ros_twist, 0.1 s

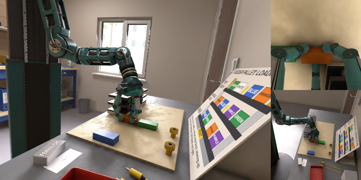R 423 205 32, 0 0 -100, -99 11 0, 40, tips 0 -27 152, 22 13 153, -29 17 153. Base. Camera 799 -158 235, -69 71 -17, 70 71 10

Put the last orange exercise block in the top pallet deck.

twist: {linear: {x: -0.002, y: 0.004, z: 0.059}, angular: {x: 0.00, y: 0.00, z: 0.00}}
gripper: {position: 0.022}
thumb: {thumb_x: 0.000, thumb_y: 0.013, thumb_z: -0.007}
index: {index_x: -0.016, index_y: -0.010, index_z: -0.012}
middle: {middle_x: 0.017, middle_y: -0.011, middle_z: -0.011}
cmd_vel: {linear: {x: 0.000, y: 0.000}, angular: {z: 0.00}}
